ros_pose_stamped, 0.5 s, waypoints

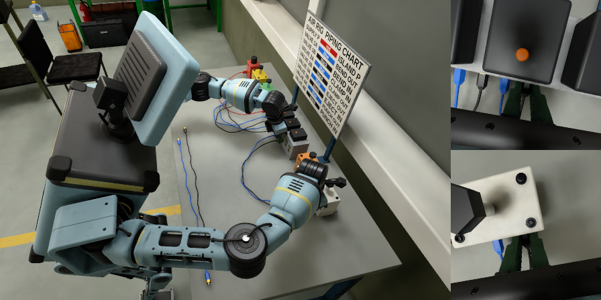R 695 -186 48, 26 0 -96, -1 -100 0, 14. L 697 147 48, 26 0 -96, -1 -100 0, 14. Base. Camera 286 -589 861, 16 66 -74, 97 -23 0
right_pose: {position: {x: 0.6946, y: -0.1860, z: 0.0476}, orientation: {x: 0.991, y: -0.005, z: 0.133, w: 0.000}}
right_gripper: {position: 0.0138}
left_pose: {position: {x: 0.6968, y: 0.1467, z: 0.0478}, orientation: {x: -0.991, y: 0.004, z: -0.133, w: 0.001}}
left_gripper: {position: 0.0140}
base: {forward: 0.0000, left: 0.0000, turn_left: 0.000}

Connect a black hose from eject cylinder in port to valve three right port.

right_pose: {position: {x: 0.6928, y: -0.1855, z: 0.0477}, orientation: {x: 0.992, y: -0.006, z: 0.129, w: -0.001}}
right_gripper: {position: 0.0288}
left_pose: {position: {x: 0.6941, y: 0.1474, z: 0.0478}, orientation: {x: -0.992, y: 0.004, z: -0.129, w: 0.002}}
left_gripper: {position: 0.0290}
base: {forward: -0.0007, left: 0.0000, turn_left: 0.000}
